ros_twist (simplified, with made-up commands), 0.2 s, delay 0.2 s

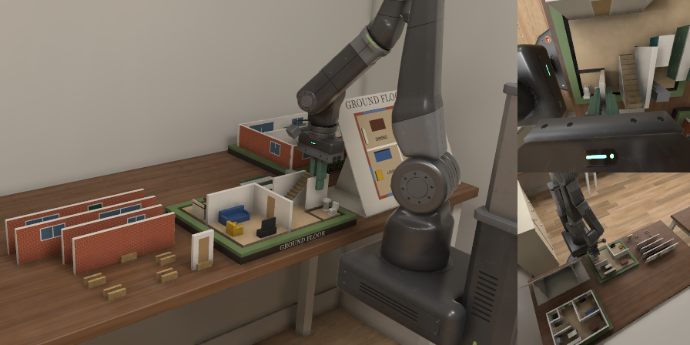R 340 28 893, 0 0 -100, 100 -1 0, 7. Base. Camera -667 1121 1460, 70 -63 -35, -65 -76 6

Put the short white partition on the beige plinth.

twist: {linear: {x: 0.001, y: 0.005, z: -0.018}, angular: {x: 0.00, y: 0.00, z: 0.00}}
gripper: {position: 0.000}
cmd_vel: {linear: {x: 0.000, y: 0.000}, angular: {z: 0.00}}
